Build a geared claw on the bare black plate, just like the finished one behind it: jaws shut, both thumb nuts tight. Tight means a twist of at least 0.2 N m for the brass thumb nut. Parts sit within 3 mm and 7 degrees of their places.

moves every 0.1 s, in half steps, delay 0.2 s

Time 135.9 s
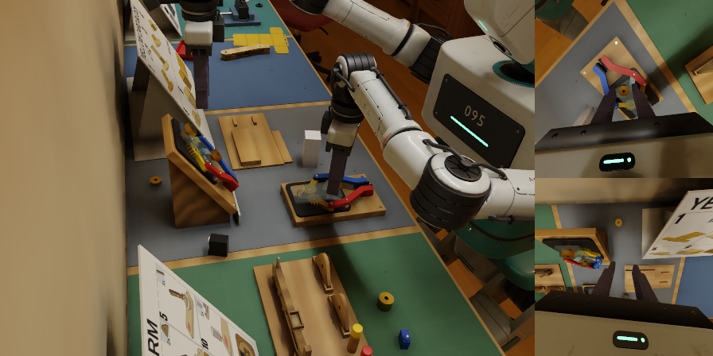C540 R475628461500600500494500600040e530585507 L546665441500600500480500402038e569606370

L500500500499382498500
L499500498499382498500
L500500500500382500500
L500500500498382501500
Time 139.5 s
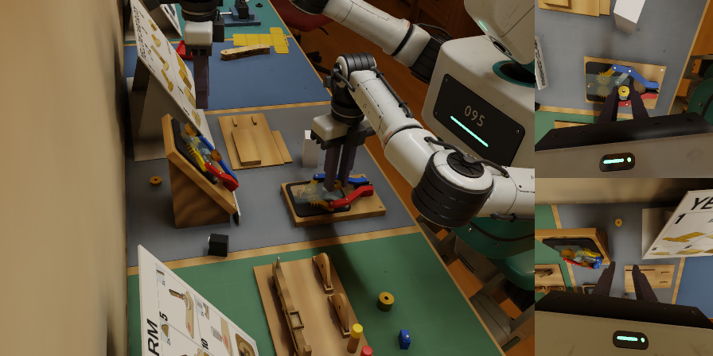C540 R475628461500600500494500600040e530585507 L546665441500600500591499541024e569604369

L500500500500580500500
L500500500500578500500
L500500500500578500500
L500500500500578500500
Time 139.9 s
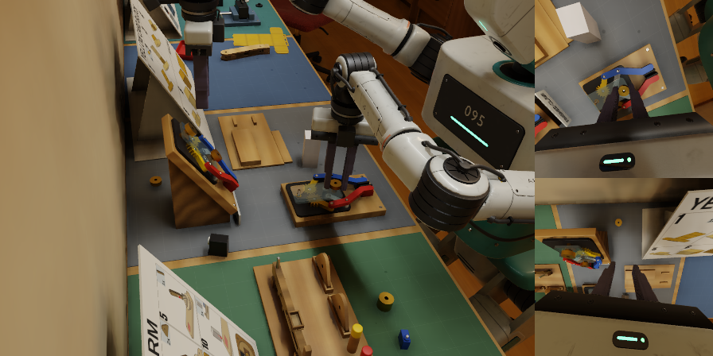C540 R475628461500600500494500600040e530585507 L546665441501600500598499482024e569606370

L500500500500578500500
L500500500500580500500
L500500500500580500500
L500500500500578500500
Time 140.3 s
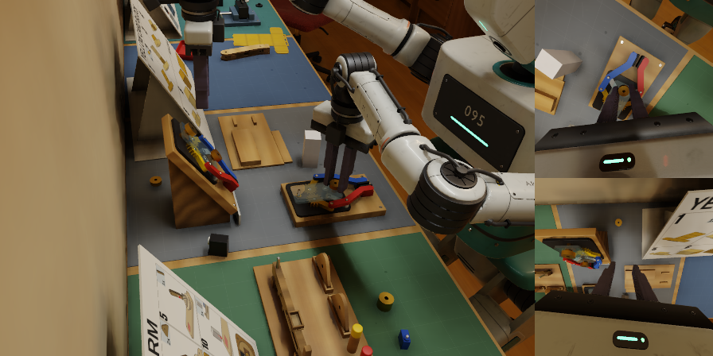C540 R475628461500600500494500600040e530585507 L546665441501600500572499430024e569608370

L500500500500578500500
L500500500500578500500
L500500500500578500500
L500500500500580500500
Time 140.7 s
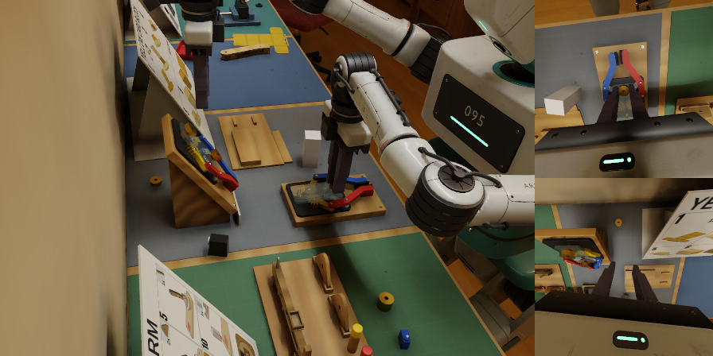C540 R475628461500600500494500600040e530585507 L546665441500600499520499402024e569610370

L500500500500580500500
L500500500500578500500
L500500500500578500500
L500500500500572500500
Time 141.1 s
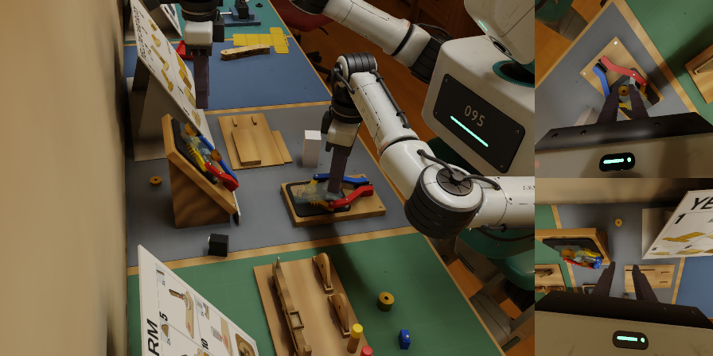C540 R475628461500600500494500600040e530585507 L546665441500600499461499408024e569611370

L500500500500542500500
hold
L500500500500502500500
hold
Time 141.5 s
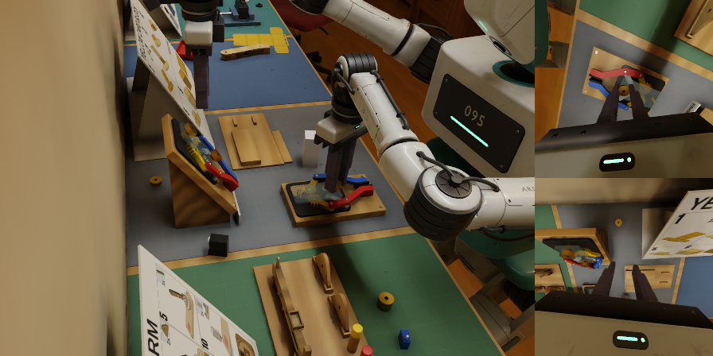C540 R475628461500600500494500600040e530585507 L546665441500600499428499431024e569612370

hold
L500500500500500500514
hold
hold
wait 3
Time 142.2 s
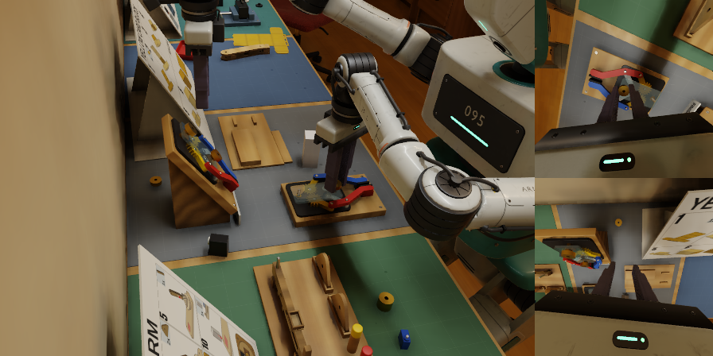C540 R475628461500600500494500600040e530585507 L546665441500600499427499431034e569612370

hold
L500500500500488500500
L500500500500446500500
L500500500500404500500
L500500500500384500500
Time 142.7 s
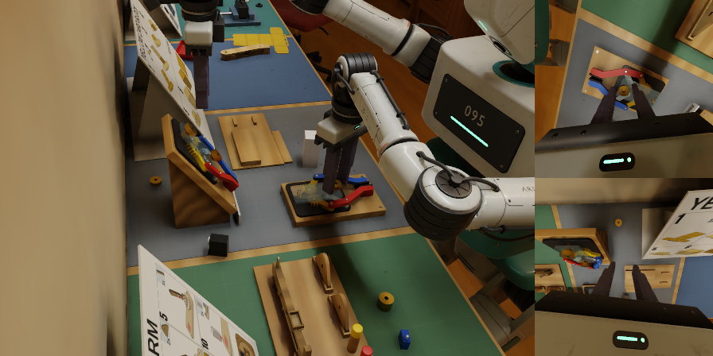C540 R475628461500600500494500600040e530585507 L546665441500600499434499425038e569612370

L500500500500382500500
L500500500500382500500
L500500500500382500500
L500500500500382500500
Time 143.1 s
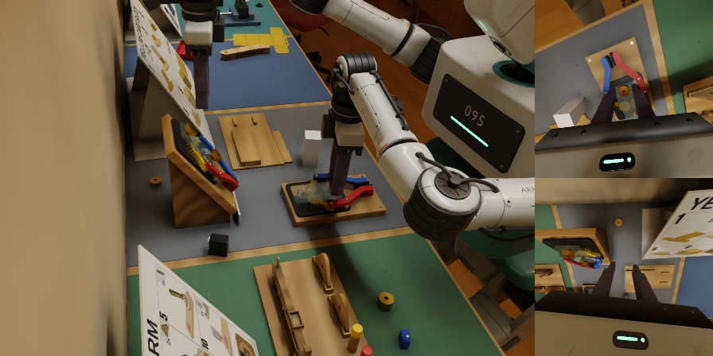C540 R475628461500600500494500600040e530585507 L546665441500600500513500401038e569612371

L502500499499380498500
L502500499499380498500
L500500500500382500500
L500500500498382501500
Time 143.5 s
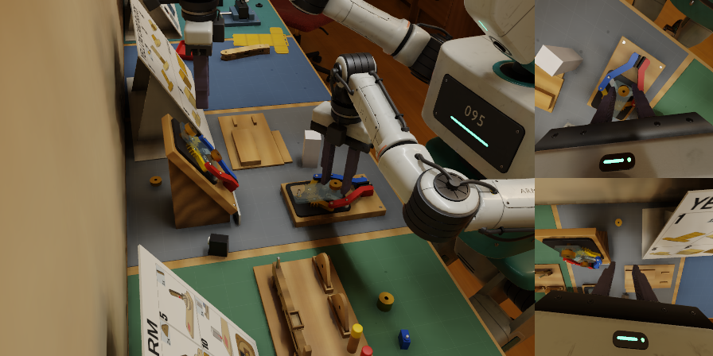C540 R475628461500600500494500600040e530585507 L546665441501600500586499449038e569613371

L500500500499382498500
L500500500500382500500
L500500500500394500500
L500500500500436500500
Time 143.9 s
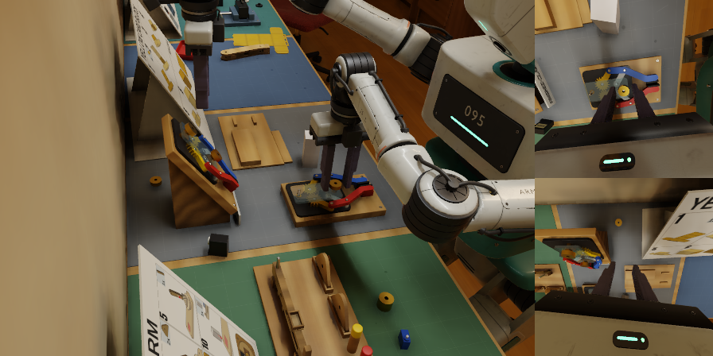C540 R475628461500600500494500600040e530585507 L546665441501600500594499535038e568614371

hold
hold
hold
hold
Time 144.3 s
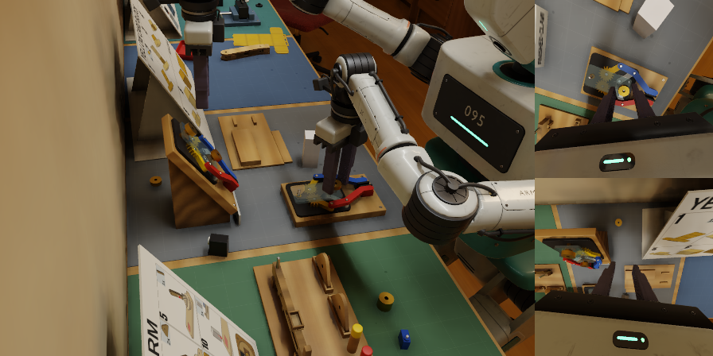C540 R475628461500600500494500600040e530585507 L546665441500600501573499569038e568614371

L500500500500500500496
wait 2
L500500500500500500496
hold
L500500500500500500496
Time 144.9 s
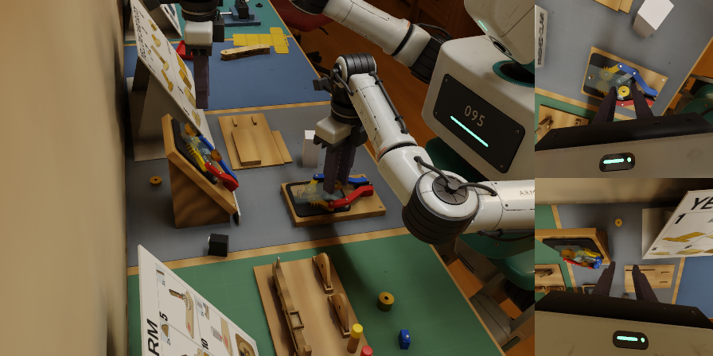C540 R475628461500600500494500600040e530585507 L546665441500600501573499569034e568614371

hold
L500500500500500500496
hold
L500500500500500500496
hold
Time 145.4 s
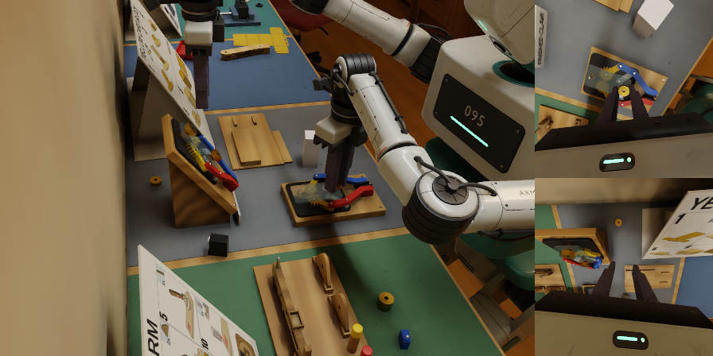C540 R475628461500600500494500600040e530585507 L546665441500600501573499569024e568614371

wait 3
L500500500500508500500
L500500500500536500500
L500500500500564500500
L500500500500576500500
L500500500500578500500
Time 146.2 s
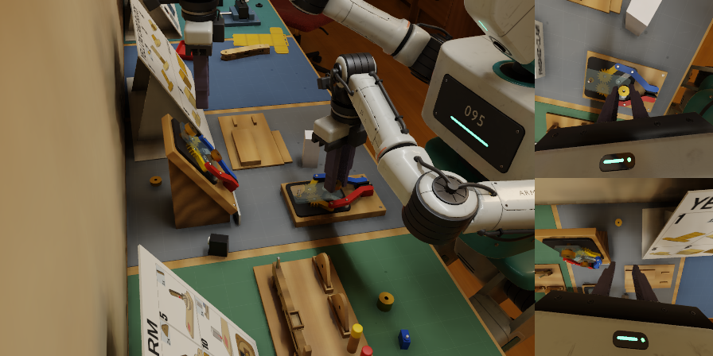C540 R475628461500600500494500600040e530585507 L546665441501600500584499554024e568614371

L500500500500580500500
L500500500500580500500
L500500500500578500500
L500500500500578500500
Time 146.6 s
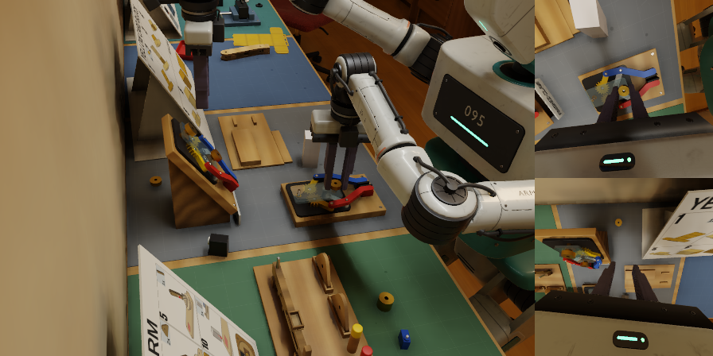C540 R475628461500600500494500600040e530585507 L546665441501600500600499497024e568615371

L500500500500578500500
L500500500500578500500
L500500500500580500500
L500500500500580500500
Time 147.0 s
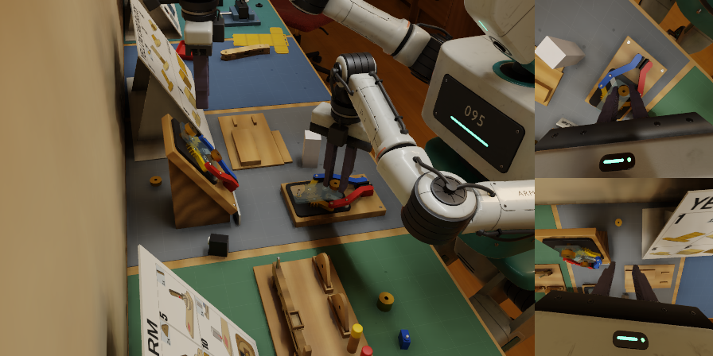C540 R475628461500600500494500600040e530585507 L546665441501600500581499442024e568615371

L500500500500578500500
L500500500500578500500
L500500500500578500500
L500500500500578500500
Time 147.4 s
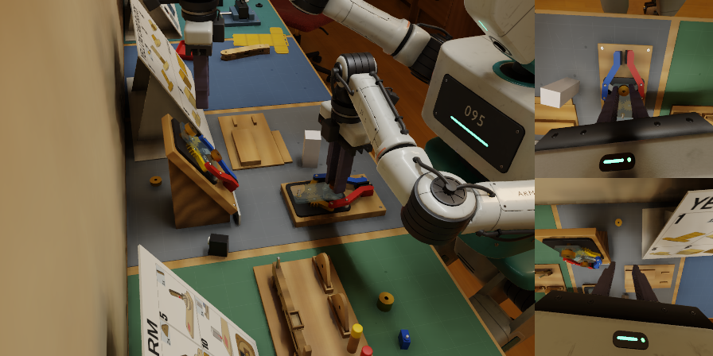C540 R475628461500600500494500600040e530585507 L546665441500600499534499406024e568615371

L500500500500580500500
L500500500500580500500
L500500500500578500500
L500500500500578500500
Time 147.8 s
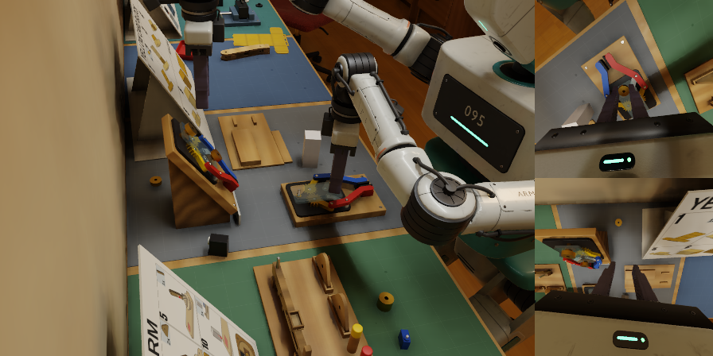C540 R475628461500600500494500600040e530585507 L546665441500600499475499403024e568616371

L500500500500572500500
L500500500500542500500
hold
L500500500500502500500
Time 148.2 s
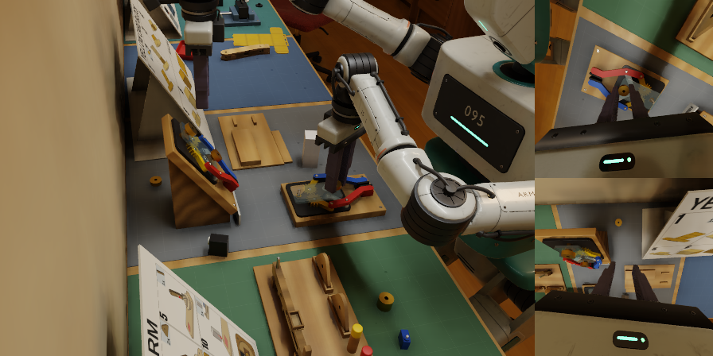C540 R475628461500600500494500600040e530585507 L546665441499600499429499430024e568616371

hold
hold
L500500500500500500515
L500500500500500500514
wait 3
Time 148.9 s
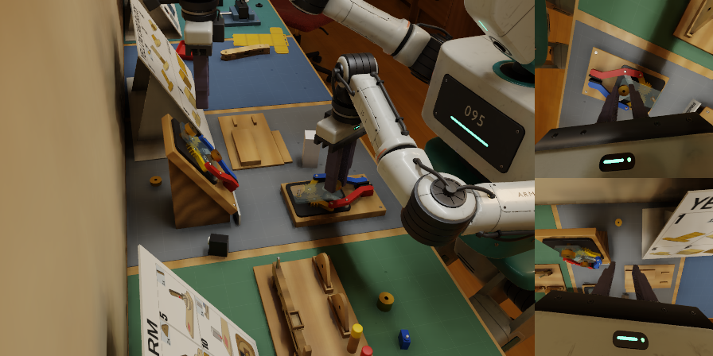C540 R475628461500600500494500600040e530585507 L546665441500600499427499432024e568616371

hold
hold
L500500500500488500500
L500500500500446500500
L500500500500404500500
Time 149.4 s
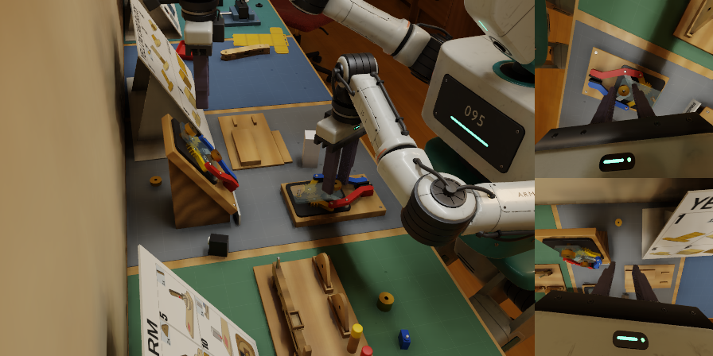C540 R475628461500600500494500600040e530585507 L546665441499600499428499431038e568616371

L500500500500384500500
L500500500500382500500
L500500500500382500500
L500500500500382500500
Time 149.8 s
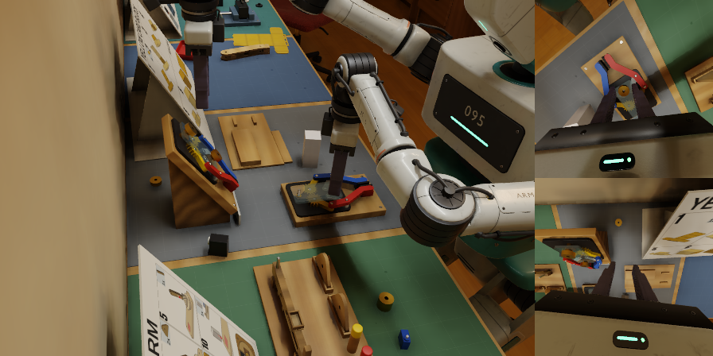C540 R475628461500600500494500600040e530585507 L546665441500600499491499400038e568617371

L502500499499382498500
L502500499499382498500
L501500502498380501500
L499500503498380501500
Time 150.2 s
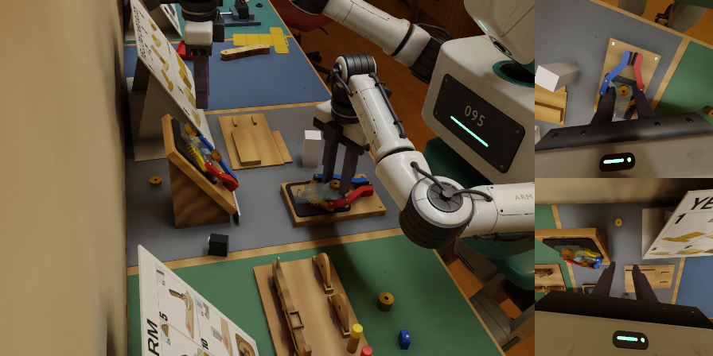C540 R475628461500600500494500600040e530585507 L546665441501600500572499430038e568618372

L500500500500382500500
L499500498500382500500
L499500498500382500500
L500500500500394500500
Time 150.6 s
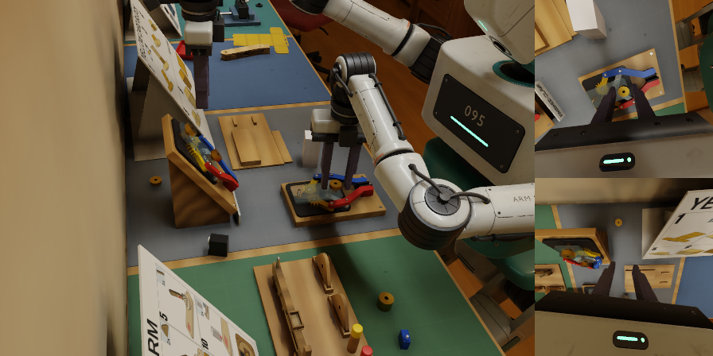C540 R475628461500600500494500600040e530585507 L546665441501600500599499513038e568620373

L502500499500436500500
hold
L500500500
hold
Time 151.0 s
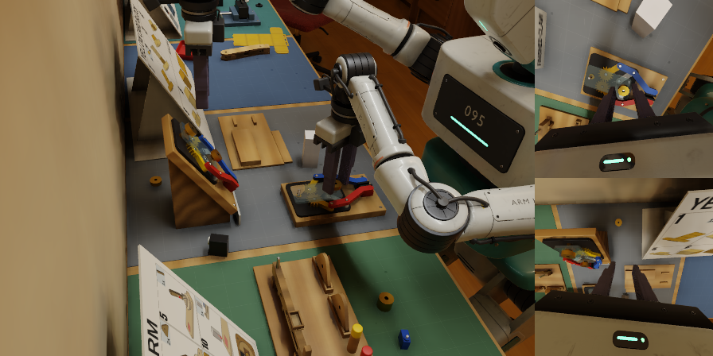C540 R475628461500600500494500600040e530585507 L547665441501600501573499568038e568622373

hold
L500500500500500500496
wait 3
L500500500500500500496
hold
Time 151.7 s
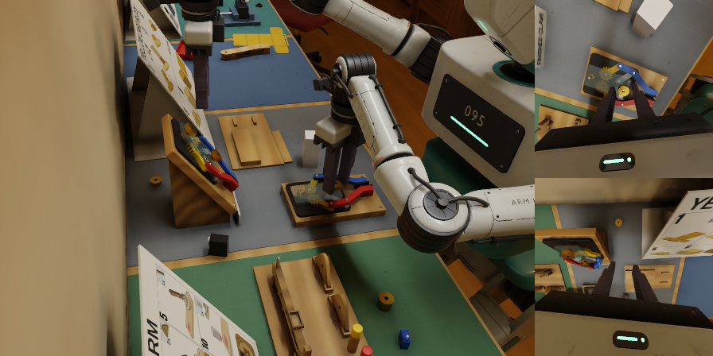C540 R475628461500600500494500600040e530585507 L547665441501600501573499568035e568622373

L500500500500500500496
hold
L500500500500500500496
hold
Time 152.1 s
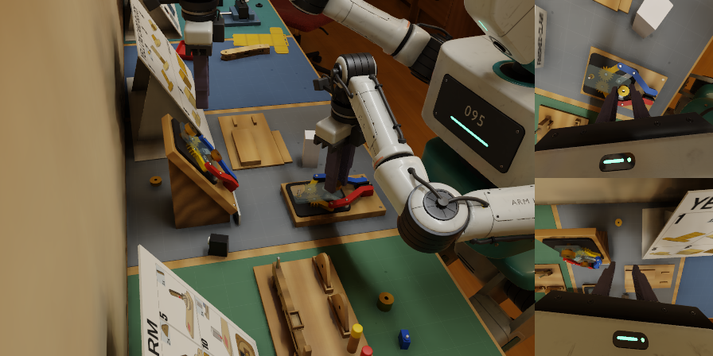C540 R475628461500600500494500600040e530585507 L547665441501600501573499568027e568622373

L500500500499500498496
hold
hold
hold
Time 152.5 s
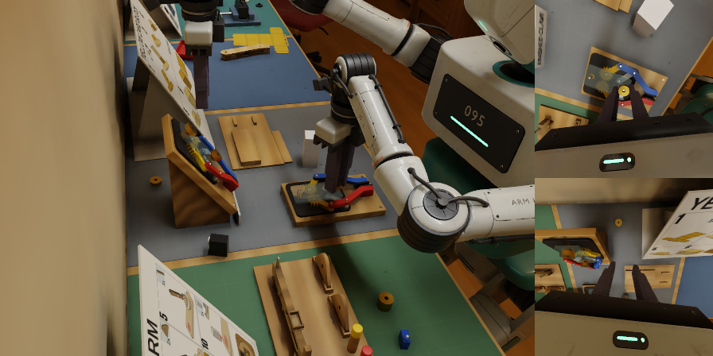C540 R475628461500600500494500600040e530585507 L546665441501600500573499568024e568621373

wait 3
L500500500502508499500
L500500500502536499500
L500500500500564500500
L500500500500576500500
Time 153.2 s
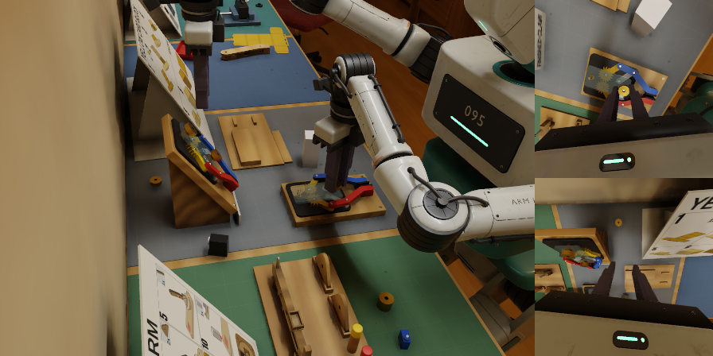C540 R475628461500600500494500600040e530585507 L546665441501600500577499564024e568621373

L500500500500578500500
L500500500500580500500
L500500500500580500500
L500500500502578499500
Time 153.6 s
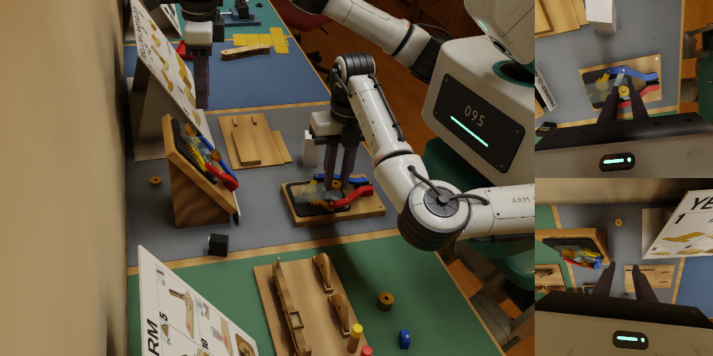C540 R475628461500600500494500600040e530585507 L546665441501600500599499512024e568621373

L500500500502578499500
L500500500500578500500
L500500500500578500500
L500500500500580500500
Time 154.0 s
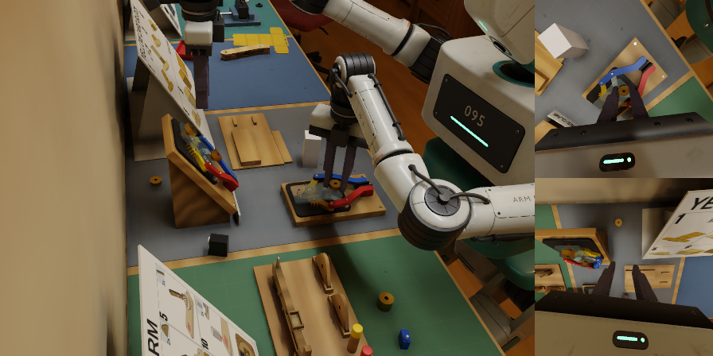C540 R475628461500600500494500600040e530585507 L546665441501600500589499454024e568620373

L500500500500580500500
L500500500500578500500
L500500500500578500500
L500500500500578500500
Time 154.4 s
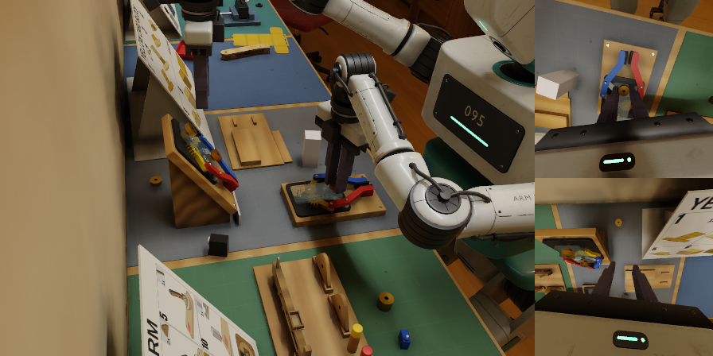C540 R475628461500600500494500600040e530585507 L546665441501600499547499412024e568619373

L500500500500578500500
L500500500500580500500
L500500500500580500500
L500500500502578499500
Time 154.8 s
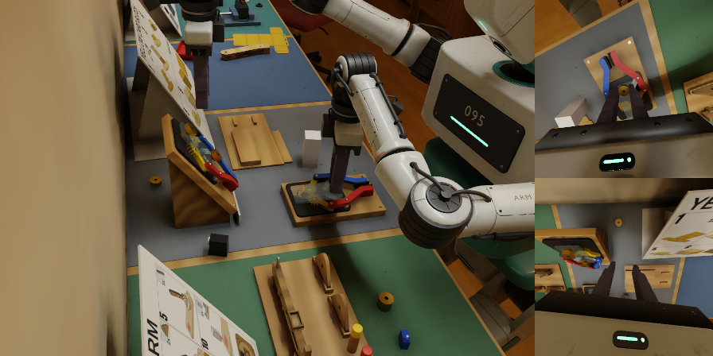C540 R475628461500600500494500600040e530585507 L546666441500600499490499401024e568619372

L500500500502578499500
L500500500500572500500
L500500500500542500500
hold
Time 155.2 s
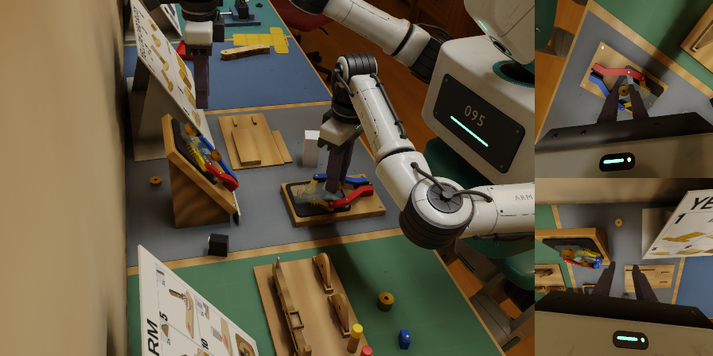C540 R475628461500600500494500600040e530585507 L546666441500600499436499423024e568618372

L500500500500502500500
hold
hold
L500500500500500500515
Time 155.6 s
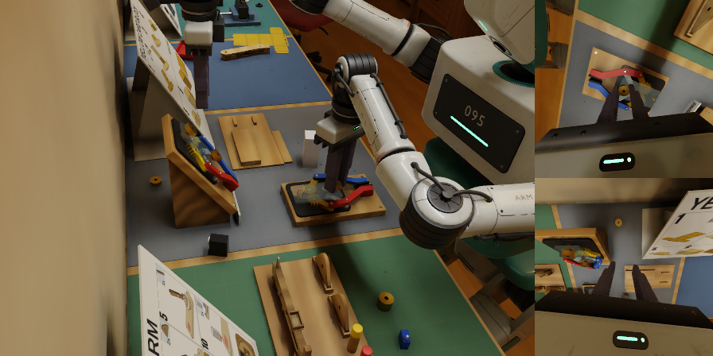C540 R475628461500600500494500600040e530585507 L546666441500600499427499432024e568618372

L500500500500500500514
hold
hold
hold
hold
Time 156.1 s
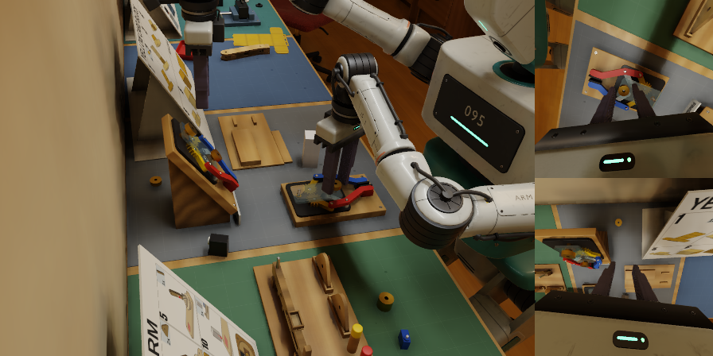C540 R475628461500600500494500600040e530585507 L546666441499600499427499432039e568618372

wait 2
L500500500500488500500
L500500500500446500500
L500500500500404500500
L500500500500384500500
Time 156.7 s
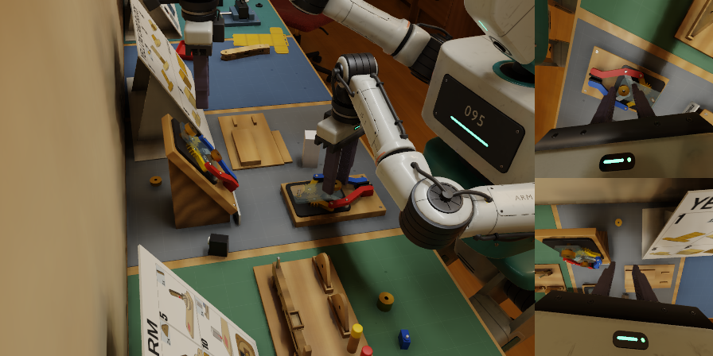C540 R475628461500600500494500600040e530585507 L546666441500600499433499425038e568618372

L500500500500382500500
L502500499500382500500
L502500499500382500500
L500500500499382498500
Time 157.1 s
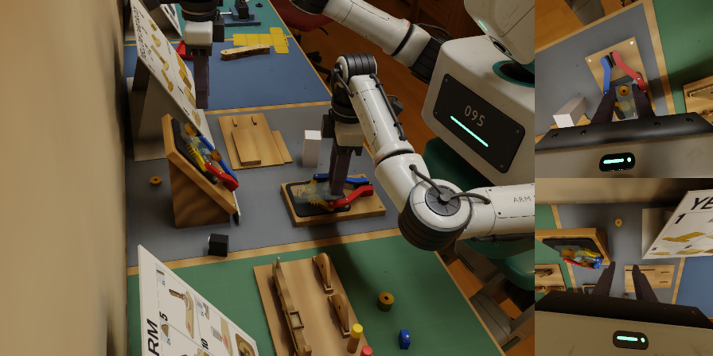C540 R475628461500600500494500600040e530585507 L546666441500600499513499401038e568620372

L498500501499380498500
L500500500498380501500
L502500499498382501500
L500500500500382500500
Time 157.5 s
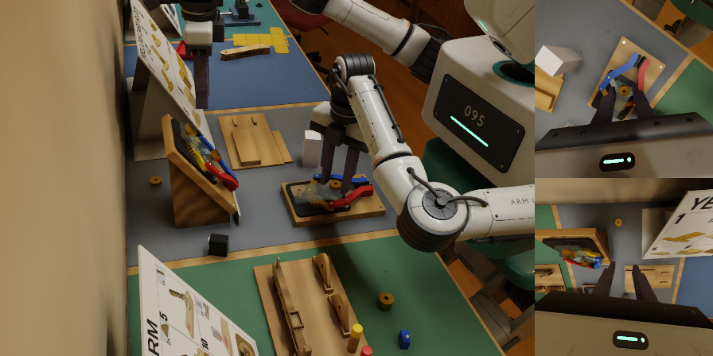C540 R475628461500600500494500600040e530585507 L546665441501600500586499449038e568622373

L498500501500382500500
L500500500499382498500
L503500501499394498500
L500500500500436500500
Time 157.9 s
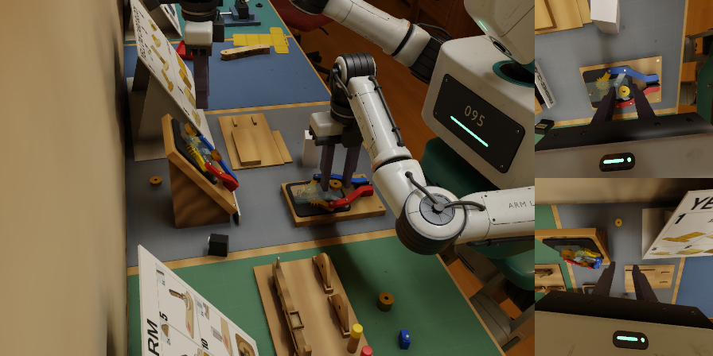C540 R475628461500600500494500600040e530585507 L546665441501600500594499535038e569624374

hold
hold
L500502500500500500500
hold
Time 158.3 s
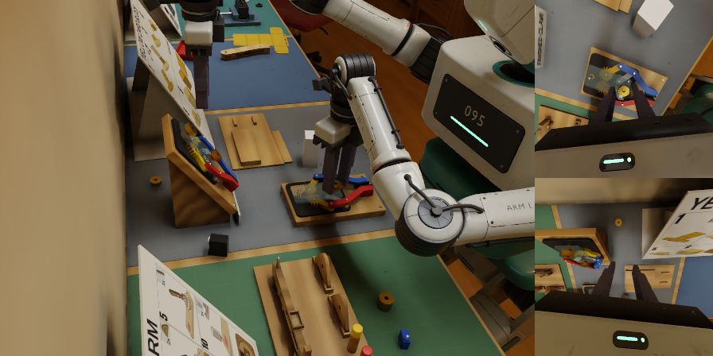C540 R475628461500600500494500600040e530585507 L546665441501600501573499568038e569626375

hold
L500500500500500500496
hold
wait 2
L500500500500500500496
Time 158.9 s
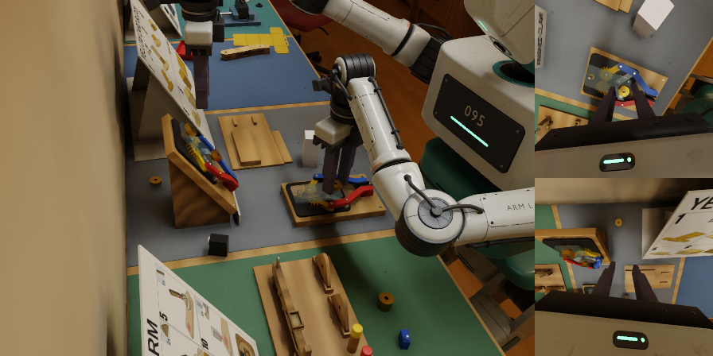C540 R475628461500600500494500600040e530585507 L546666441501600501573499568038e569626375

hold
L500500500500500500496
hold
L500500500500500500496
